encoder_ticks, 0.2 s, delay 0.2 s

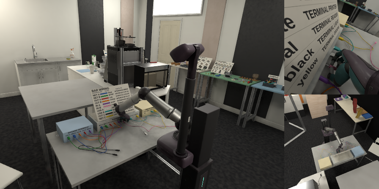R joints -22 64 -8 65 142 -51 -43, 709 79 37, 32 8 -94, 5 -100 -7, 1, tips 17 34 106, 20 55 109, 7 45 62, -10 43 55, -22 42 50. Torso joints 703. Base. Camera -608 924 901, 73 -59 -34, -62 -79 4
1801,2775,1951,2786,3659,1463,1560,1,17,34,106,20,55,109,7,45,62,-10,43,55,-22,42,50,703,0,0,2048

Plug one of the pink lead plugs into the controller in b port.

1803,2778,1953,2778,3660,1462,1556,0,20,49,98,22,40,99,7,45,62,-10,43,55,-21,42,51,703,0,0,2048
